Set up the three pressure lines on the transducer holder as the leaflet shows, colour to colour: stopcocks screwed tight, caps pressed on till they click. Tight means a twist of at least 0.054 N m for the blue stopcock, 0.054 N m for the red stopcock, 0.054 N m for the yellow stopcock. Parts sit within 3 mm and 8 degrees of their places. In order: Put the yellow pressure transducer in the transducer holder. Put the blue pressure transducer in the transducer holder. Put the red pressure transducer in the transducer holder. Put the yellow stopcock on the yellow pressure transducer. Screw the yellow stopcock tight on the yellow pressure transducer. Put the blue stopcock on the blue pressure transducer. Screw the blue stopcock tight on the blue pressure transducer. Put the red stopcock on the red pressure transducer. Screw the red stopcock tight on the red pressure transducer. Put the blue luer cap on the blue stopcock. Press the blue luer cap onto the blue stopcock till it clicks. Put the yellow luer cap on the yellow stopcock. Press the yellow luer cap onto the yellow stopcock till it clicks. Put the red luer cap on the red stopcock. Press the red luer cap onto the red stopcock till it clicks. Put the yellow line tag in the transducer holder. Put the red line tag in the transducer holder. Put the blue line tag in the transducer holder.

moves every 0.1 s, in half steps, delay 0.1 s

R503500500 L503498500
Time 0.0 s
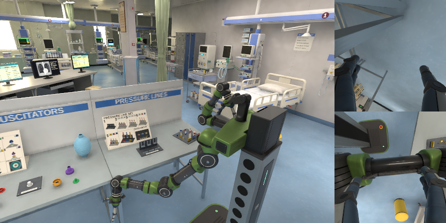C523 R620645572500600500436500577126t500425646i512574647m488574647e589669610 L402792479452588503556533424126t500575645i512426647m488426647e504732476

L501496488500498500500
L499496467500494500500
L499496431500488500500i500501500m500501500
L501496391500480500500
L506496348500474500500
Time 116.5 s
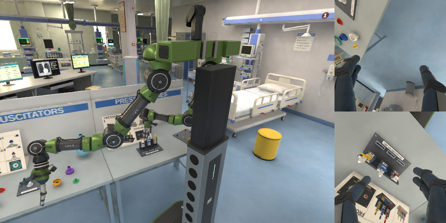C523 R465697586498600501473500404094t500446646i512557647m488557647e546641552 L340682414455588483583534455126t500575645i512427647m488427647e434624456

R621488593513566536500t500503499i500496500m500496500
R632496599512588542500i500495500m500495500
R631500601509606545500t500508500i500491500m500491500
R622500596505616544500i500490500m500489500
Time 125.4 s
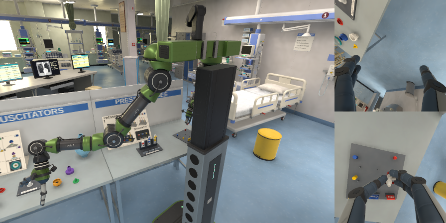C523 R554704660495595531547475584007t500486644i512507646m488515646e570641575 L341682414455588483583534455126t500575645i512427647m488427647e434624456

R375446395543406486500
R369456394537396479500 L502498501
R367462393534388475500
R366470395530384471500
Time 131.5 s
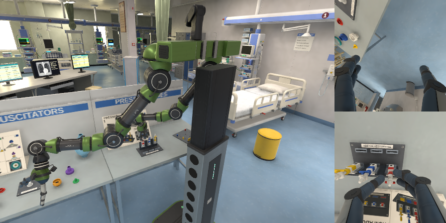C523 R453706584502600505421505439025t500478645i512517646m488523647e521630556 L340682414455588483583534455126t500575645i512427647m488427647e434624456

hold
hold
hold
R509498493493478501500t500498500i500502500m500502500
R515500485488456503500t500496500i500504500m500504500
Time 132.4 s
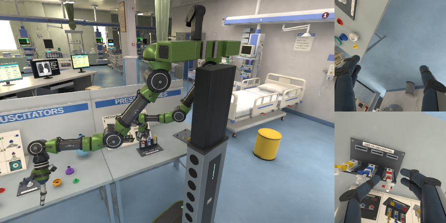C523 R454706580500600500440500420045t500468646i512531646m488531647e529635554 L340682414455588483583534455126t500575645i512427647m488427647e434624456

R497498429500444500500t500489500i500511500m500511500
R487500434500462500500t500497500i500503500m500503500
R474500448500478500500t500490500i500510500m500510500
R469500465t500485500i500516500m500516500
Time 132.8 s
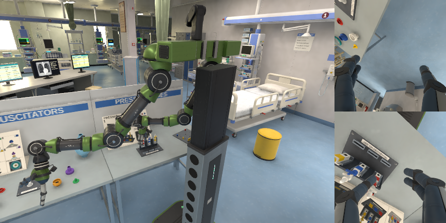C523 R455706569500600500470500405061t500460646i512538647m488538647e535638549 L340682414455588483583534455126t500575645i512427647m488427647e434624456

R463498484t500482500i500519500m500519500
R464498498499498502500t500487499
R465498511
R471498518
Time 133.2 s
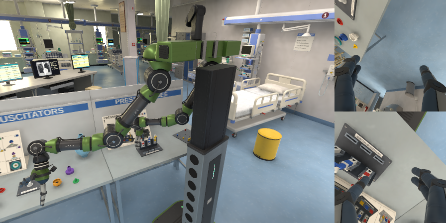C523 R449706565501600500475500403095t500443646i512556647m488556647e530635548 L340682414455588483583534455126t500575645i512427647m488427647e434624456

R478498526
R486498529
R497498533
R506500533
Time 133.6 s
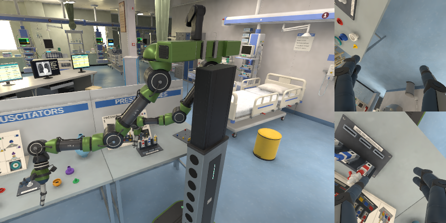C523 R445706568500600500475500403098t500443646i512558647m488558647e526633549 L340682414455588483583534455126t500575645i512427647m488427647e434624456

R516500529
R525500524t500498500
R531498515
R534498508
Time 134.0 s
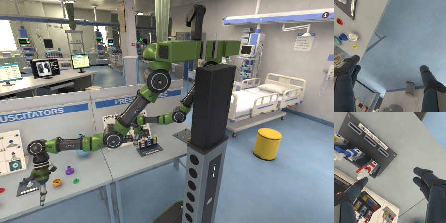C523 R446706573500600500475500403099t500442645i512558647m488558647e527634551 L340682414455588483583534455126t500575645i512427647m488427647e434624456

R534500497
R533500488
R528500479
R520500474
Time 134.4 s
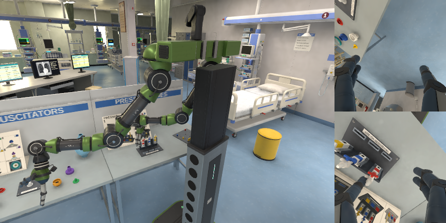C523 R450706573500600500475500403101t500440645i512558647m488558647e532636551 L340682414455588483583534455126t500575645i512427647m488427647e434624456

R509500469
R501500468
R492500468t500502501
R483500473t500503501
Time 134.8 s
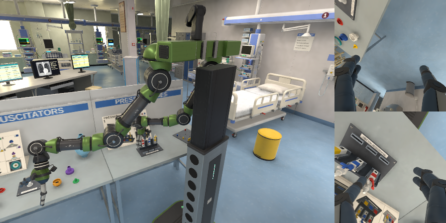C523 R452706569500600500475500403102t500439645i512558647m488558647e534637549 L340682414455588483583534455126t500575645i512427647m488427647e434624456

R476500481t500504501
R470498489t500505501
R467498501
R467500512t500502500
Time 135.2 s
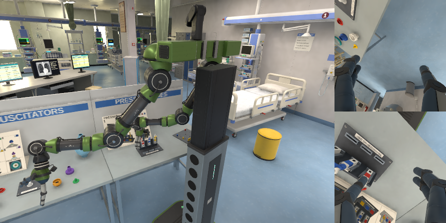C523 R450707566500600500474500403099t500441646i512558647m488558647e530636548 L340682414455588483583534455126t500575645i512427647m488427647e434624456

R474500521t500500499
R485500526t500498499
R494498530
R504498532t500497500
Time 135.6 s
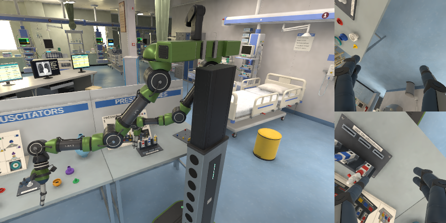C523 R445707568500600500475500403097t500444646i512558647m488558647e525633549 L340683414455588483583534455126t500575645i512427647m488427647e434624456

R513500531t500497500
R521500528t500497500
R529500519
R531500509
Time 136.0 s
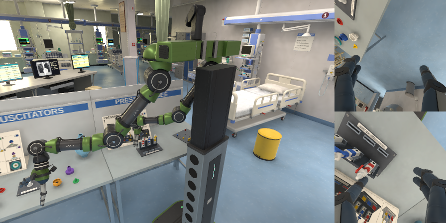C523 R445707572500600499475499403099t500441646i512558647m488558647e526633551 L340682414455588483583534455126t500575645i512427647m488427647e434624456

R530498495t500498499
R527498488
R521498481
R519498480
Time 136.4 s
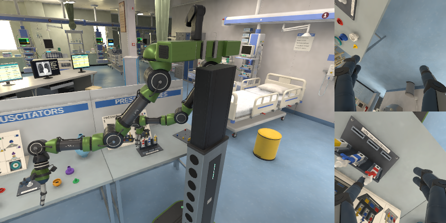C523 R449707573500600500475500403102t500439645i512558647m488558647e530636551 L340682414455588483583534455126t500575645i512427647m488427647e434624456

R516498483t500502501
Rt500505501
Rt500507502
Rt500509502
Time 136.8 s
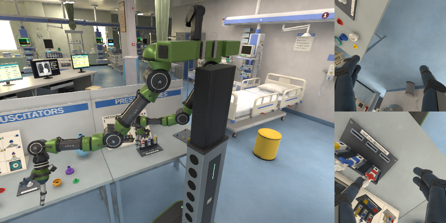C523 R451707571499600500476500403106t500434644i512558647m488558647e533637550 L340682414455588483583534455126t500575645i512427647m488427647e434624456

Rt500510502
Rt500512502
Rt500513502
Rt500513502
Rt500514502
R508500491t500515502
R509500489t500516503
R510500487
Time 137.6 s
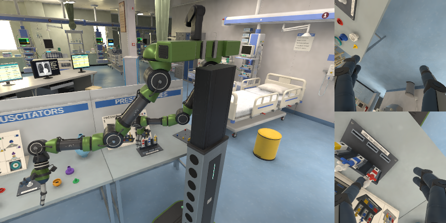C523 R451707571500600500476500403104t500436644i512558647m488558647e533637550 L340682414455588483583534455126t500575645i512427647m488427647e434624456

Rt500517503
R510502487t500518502
Rt500518502
Rt500518502
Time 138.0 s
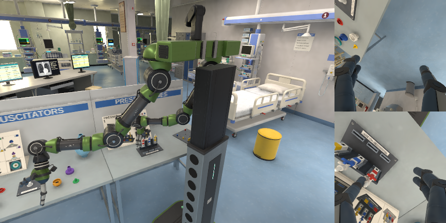C523 R451706571499600501476501403103t500437645i512558647m488558647e533637549 L340682414455588483583534455126t500575645i512427647m488427647e434624456

Rt500519502
Rt500519502
Rt500520502
hold
Rt500520502
R507506490t500521502
R503506497
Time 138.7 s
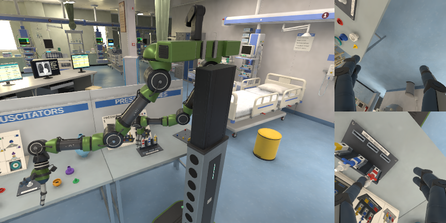C523 R451706571500600501476501403102t500439645i512558647m488558647e533637549 L340682414455588483583534455126t500575645i512427647m488427647e434624456

R499506506t500521502
R497504516t500521502
R494498524
R492488523
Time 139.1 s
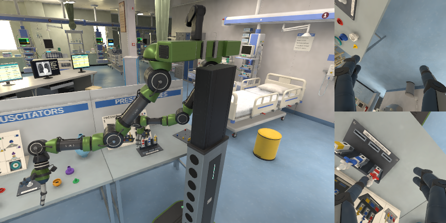C523 R451706573500600501476501403095t500445646i512558647m488558647e532636550 L340682414455588483583534455126t500575645i512427647m488427647e434624456

R492476518t500513501
R495456511t500507501
R500440511t500502500
R521438522499502502500t500498500
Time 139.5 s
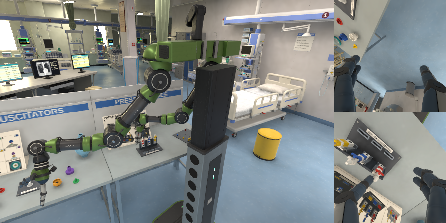C523 R450702576500600500475500403085t500455647i512558647m488558647e531636551 L340682414455588483583534455126t500575645i512427647m488427647e434624456

R546450539500504500500t500492499i500498500m500498500
R577464563500508500500t500489499
R601474584500514500500t500498499i500496500m500497500
R618484600500520500500t500501499i500495500m500496500
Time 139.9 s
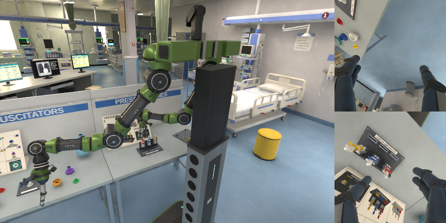C523 R456695582500600500472500404091t500448647i512557647m488557647e536638552 L340682414455588483583534455126t500575645i512427647m488427647e434624456

R625492610500526500500t500506499i500491500m500492500
R631498612501532498500t500510500i500488500m500489500
R631502612501538498500t500511500i500488500m500489500
R631508610501542498500t500512500i500488500m500489500
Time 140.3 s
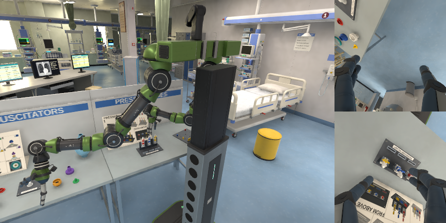C523 R475693599500600499460499409073t500456646i512546647m488547647e549642555 L340682414455588483583534455126t500575645i512427647m488427647e434624456

R631516612500546500500t500512500i500488500m500489500
R632524615502546501500t500512500i500488500m500488500
R633530615503548499500t500513500i500488500m500488500
R632534615503546499500t500506500i500488500m500488500
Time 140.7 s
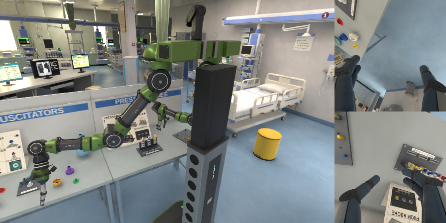C523 R494696616499600499439499421045t500470646i512532647m488534647e557643556 L340682414455588483583534455126t500575645i512427647m488427647e434624456

R631542612501544498500t500506500i500493500m500488500
R627550611501542498500i500495500m500494500
R621562608501538498500t500501500i500499500
R615576603503532499500t500505498i500496499m500497499
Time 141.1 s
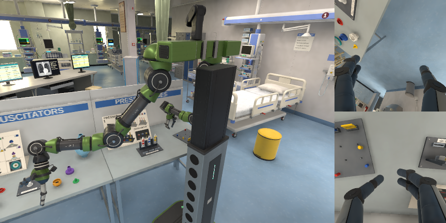C523 R514702633499600499423499437028t500478646i512523647m488523647e560644559 L340682414455588483583534455126t500575645i512427647m488427647e434624456

R604588592503526499500t500501500i500497500m500497500
R581598569503518499500t500504499i500498499m500497499
R556598548502512501500t500506498i500496499m500495499
R530582526t500499500i500500501m500499500
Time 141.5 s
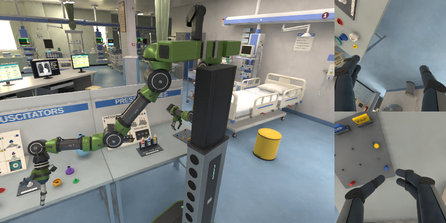C523 R529716647500600499415499448022t500481645i512520646m488520646e560643566 L340682414455588483583534455126t500575645i512427647m488427647e434624456

R514560513i500501501m500501501
R507536503
R504520500m500501500
hold
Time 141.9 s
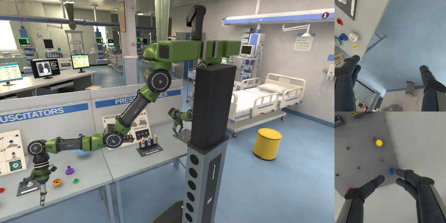C523 R531725649499600500414499450023t500479645i512520647m488520647e558641570 L340682414455588483583534455126t500575645i512427647m488427647e434624456

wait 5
R500500500
hold
hold
hold
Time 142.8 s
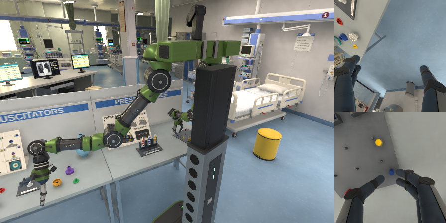C523 R531726649499600500414500450023t500479645i512520647m488520646e558641570 L340682414455588483583534455126t500575645i512427647m488427647e434624456

R503512499
R503524497t500503500i500496500m500496500
R503532497t500502499i500498499m500498499
R503534499t500505499i500495499m500496499
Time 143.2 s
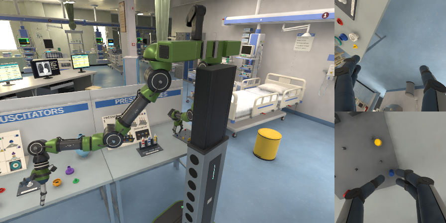C523 R531728649499600500414500450020t500480645i512519647m488518646e558641570 L340682414455588483583534455126t500575645i512427647m488427647e434624456

R503528499t500504500i500495500m500496500
R503520499t500503501
R503510499500500500500t500503501i500496501m500497501
Rt500504500i500496500m500496500
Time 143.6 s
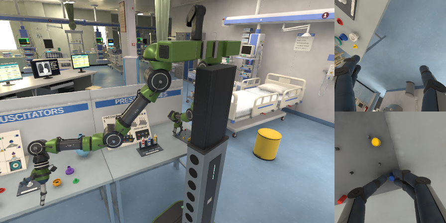C523 R531732649500600500414500450012t500484645i512514647m488514646e557641572 L340682414455588483583534455126t500575645i512427647m488427647e434624456

Rt500501500i500499500m500499500
Rt500504499i500497499m500497499
Rt500502500i500498500m500498500
Rt500502499i500498499
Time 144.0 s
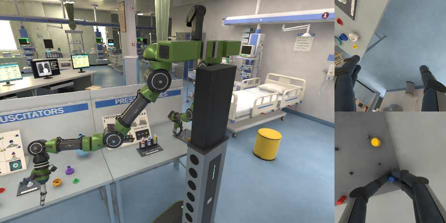C523 R531732649500600500414500450006t500488645i512511646m488512646e557641572 L340682414455588483583534455126t500575645i512427647m488427647e434624456

Rt500504498i500496498m500496498
Rt500506497i500495498m500495498
Rt500505498
Rt500503499i500498500m500497499
